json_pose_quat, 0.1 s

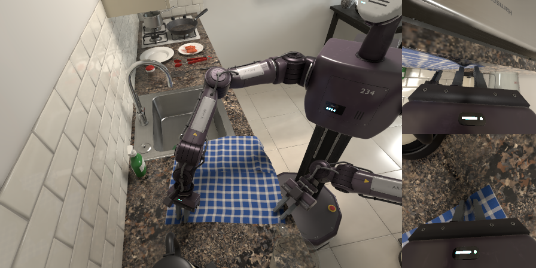R 681 -343 926, 36 6 -93, 16 -99 0, 20. L 472 -55 926, 77 -32 -55, 39 92 0, 22. Camera 884 -23 1733, -53 -45 -72, -58 81 -9
{"right": {"position": [0.681, -0.343, 0.926], "rotation": [0.017, -0.979, -0.080, -0.185], "gripper": 0.020}, "left": {"position": [0.472, -0.055, 0.926], "rotation": [0.465, 0.174, 0.863, -0.094], "gripper": 0.022}}

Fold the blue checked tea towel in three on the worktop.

{"right": {"position": [0.681, -0.344, 0.923], "rotation": [0.017, -0.980, -0.080, -0.184], "gripper": 0.010}, "left": {"position": [0.471, -0.056, 0.923], "rotation": [0.458, 0.178, 0.865, -0.095], "gripper": 0.012}}
